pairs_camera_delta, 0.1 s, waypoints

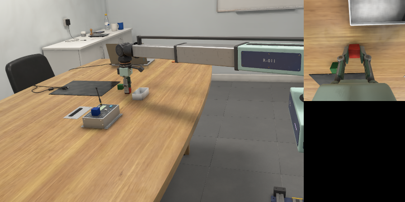R -136 -66 1779, 6 94 34, -29 34 -89, 28. Base. Camera 551, -7 -94 -34

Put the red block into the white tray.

position x=-1 y=-16 z=-5 rotation rx=+0.0 ry=+0.9 rz=+0.0 grip=-10 | base forward=+0 left=+0 turn_left=+0.0
